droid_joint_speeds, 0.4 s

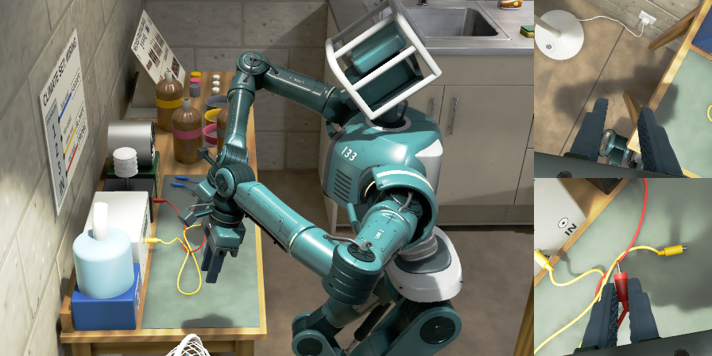R joints 106 28 -117 115 -111 83 -53, 461 -152 113, 40 -30 -87, -61 -80 0, 11. L joints 117 66 -100 119 -87 92 -113, 425 291 250, 25 7 -97, 26 -97 0, 30. Torso joints 329. Base. Camera 378 1468 1162, -5 -86 -51, -100 4 2

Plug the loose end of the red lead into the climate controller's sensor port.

[-0.06, 0.30, -0.17, -0.12, -0.38, -0.78, -1.21, 1.00, 0.00, 0.00, 0.00, 0.00, 0.00, 0.00, 0.00, 0.73, 0.002, 0.000, 0.000, 0.000]
